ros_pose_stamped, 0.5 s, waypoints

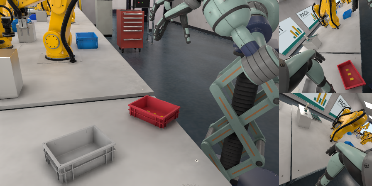R 495 89 419, 0 0 -100, 100 0 0, 96, tips 15 -12 123, 21 106 124, 4 106 125, -13 107 122. L 292 449 393, 0 0 -100, -100 0 0, 96, tips 15 12 123, 21 -106 124, 4 -106 125, -13 -107 122. Camera -2 1288 549, 42 -82 -40, -88 -47 3
right_pose: {position: {x: 0.4953, y: 0.0890, z: 0.4191}, orientation: {x: 0.708, y: 0.707, z: 0.000, w: 0.000}}
right_gripper: {position: 0.0960}
right_thumb: {thumb_x: 0.0149, thumb_y: -0.0119, thumb_z: 0.1231}
right_index: {index_x: 0.0211, index_y: 0.1056, index_z: 0.1243}
right_middle: {middle_x: 0.0039, middle_y: 0.1062, middle_z: 0.1253}
right_ring: {ring_x: -0.0126, ring_y: 0.1067, ring_z: 0.1216}
left_pose: {position: {x: 0.2925, y: 0.4487, z: 0.3928}, orientation: {x: -0.707, y: 0.707, z: 0.002, w: 0.001}}
left_gripper: {position: 0.0960}
left_thumb: {thumb_x: 0.0150, thumb_y: 0.0120, thumb_z: 0.1231}
left_index: {index_x: 0.0211, index_y: -0.1056, index_z: 0.1242}
left_middle: {middle_x: 0.0040, middle_y: -0.1062, middle_z: 0.1253}
left_ring: {ring_x: -0.0126, ring_y: -0.1069, ring_z: 0.1215}

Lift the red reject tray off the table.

right_pose: {position: {x: 0.4957, y: 0.0887, z: 0.4193}, orientation: {x: 0.708, y: 0.707, z: 0.000, w: 0.000}}
left_pose: {position: {x: 0.3031, y: 0.4565, z: 0.3732}, orientation: {x: -0.704, y: 0.710, z: -0.004, w: 0.007}}
left_gripper: {position: 0.0842}
left_thumb: {thumb_x: 0.0151, thumb_y: 0.0015, thumb_z: 0.1243}
left_index: {index_x: 0.0211, index_y: -0.0950, index_z: 0.1255}
left_middle: {middle_x: 0.0040, middle_y: -0.0953, middle_z: 0.1253}
left_ring: {ring_x: -0.0125, ring_y: -0.0958, ring_z: 0.1216}
